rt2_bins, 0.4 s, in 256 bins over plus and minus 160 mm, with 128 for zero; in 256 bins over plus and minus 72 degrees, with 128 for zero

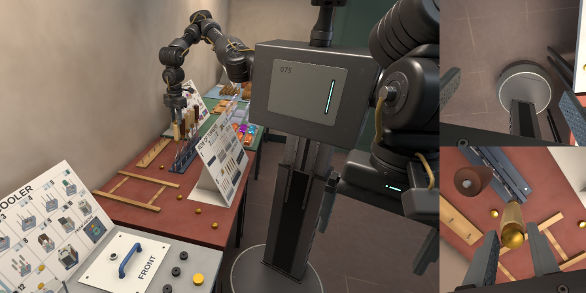R 83 -571 269, -1 0 -100, 13 99 0, 31. L 581 252 465, 0 0 -100, 0 -100 0, 110. Camera 917 219 747, -74 -48 -47, -56 83 3

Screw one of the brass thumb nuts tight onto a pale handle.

0 128 128 128 128 128 184 255 128 128 128 128 128 128 0
